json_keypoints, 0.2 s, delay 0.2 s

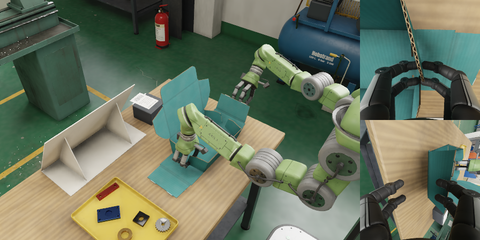R 587 -200 82, 0 73 -68, 0 68 73, 64, tips 19 -40 141, 18 40 141, -18 40 141, -18 -40 142. L 584 204 27, 4 0 -100, 1 100 0, 1, tips 19 10 132, 18 -7 132, -18 -8 131, -18 8 131. Base. Camera 74 871 1018, 47 -57 -67, -77 -63 0
{"right": {"points": [586.2, -287.6, 163.7, 586.6, -228.1, 51.5, 586.9, -171.2, 112.7], "thumb": [18.9, -39.5, 141.0], "index": [18.4, 40.0, 141.3], "middle": [-18.4, 40.0, 141.5], "ring": [-18.4, -39.8, 141.5]}, "left": {"points": [578.9, 204.1, 146.6, 583.8, 213.9, 26.6, 583.7, 193.3, 26.7], "thumb": [18.7, 9.7, 131.7], "index": [18.4, -6.9, 131.6], "middle": [-18.4, -8.4, 131.1], "ring": [-18.4, 8.4, 131.1]}, "base": [0.0, 0.0, 0.000]}

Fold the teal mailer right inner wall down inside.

{"right": {"points": [586.4, -287.6, 163.6, 586.8, -228.1, 51.3, 587.0, -171.2, 112.7], "thumb": [18.4, -40.2, 141.5], "index": [18.4, 39.9, 141.4], "middle": [-18.4, 39.9, 141.6], "ring": [-18.4, -40.2, 142.0]}, "left": {"points": [578.7, 204.1, 146.3, 583.6, 213.5, 26.3, 583.5, 193.5, 26.4], "thumb": [18.8, -4.3, 119.9], "index": [18.4, 15.6, 113.0], "middle": [-18.4, 15.1, 113.8], "ring": [-18.4, -15.2, 112.8]}, "base": [-0.1, 0.0, 0.000]}
